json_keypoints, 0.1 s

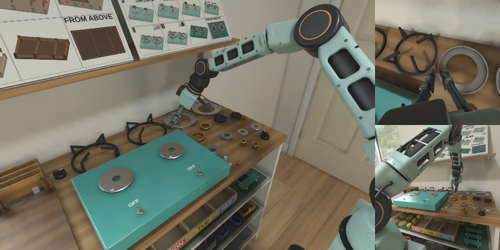R 742 -21 819, 43 25 -87, 50 -87 0, 18. Base. Camera 101 426 1291, 66 -53 -53, -64 -77 -2
{"arm": {"points": [689.8, -50.7, 923.3, 732.5, -4.3, 819.4, 751.4, -37.2, 819.5]}, "base": [0.0, 0.0, 0.000]}

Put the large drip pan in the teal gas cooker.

{"arm": {"points": [690.0, -50.8, 911.4, 732.7, -4.5, 807.5, 751.6, -37.3, 807.5]}, "base": [0.1, -0.1, 0.000]}
